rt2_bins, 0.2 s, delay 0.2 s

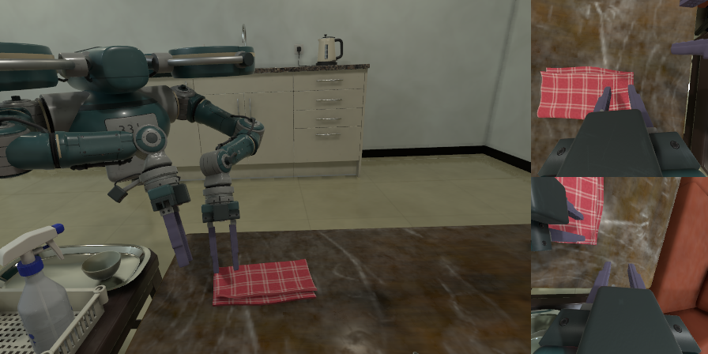R 429 -63 137, 45 -6 -89, 73 -55 41, 31. L 419 34 63, 38 -26 -89, -54 -84 2, 31. Camera 892 -282 468, -68 65 -34, 70 72 -4

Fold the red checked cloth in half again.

0 128 128 128 128 128 128 155 127 128 127 128 128 128 156
